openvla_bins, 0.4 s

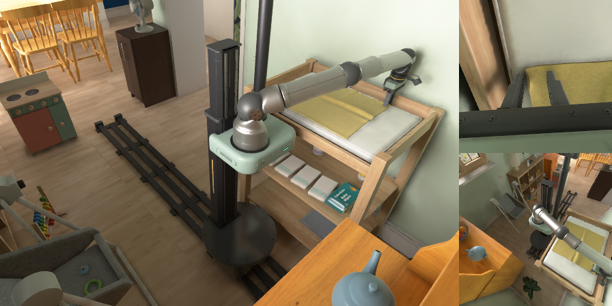R 757 -242 1468, 0 76 65, -75 43 -50, 32. Base. Camera 1689, 1 -76 -65

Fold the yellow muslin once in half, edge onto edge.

124 112 111 128 129 130 74 128 128 128
